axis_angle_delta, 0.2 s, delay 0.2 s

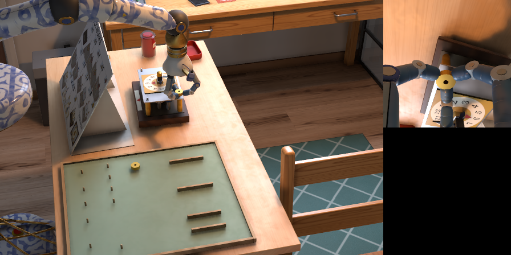R 675 -26 89, 0 0 -100, -97 26 0, 19, tips 0 -19 132, 14 7 132, -16 8 132. Base. Camera 420 -1661 1183, 14 79 -59, 98 -19 -2

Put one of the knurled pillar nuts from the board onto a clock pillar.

position: -0.1 0.0 -0.5; gripper: 0.5; thumb: 0.0 0.6 -0.3; index: -0.8 -0.4 -0.4; middle: 0.7 -0.4 -0.4
base: 0.0 0.0 0.0
